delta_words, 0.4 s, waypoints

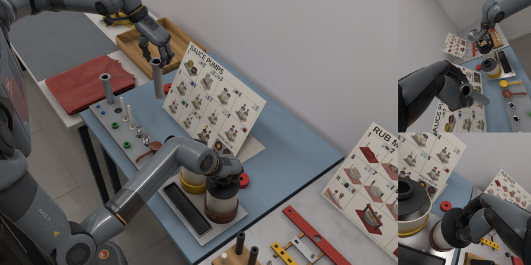R 69 930 663, -2 100 3, 87 1 50, 34, tips 17 20 124, 26 72 125, 6 70 124, -14 43 56. L -137 736 983, 0 100 0, -88 0 47, 33, tips 18 -21 123, 26 -71 125, 6 -71 124, -14 -43 56. Base. Camera 1967, 0 74 68, 100 0 0

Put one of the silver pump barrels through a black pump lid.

R left 1 down 8 tipaway 0 close 15t502527492i499485496m500487495r500500500 L up 1 close 15t503475493i499514497m500511496r500500500 B500500500
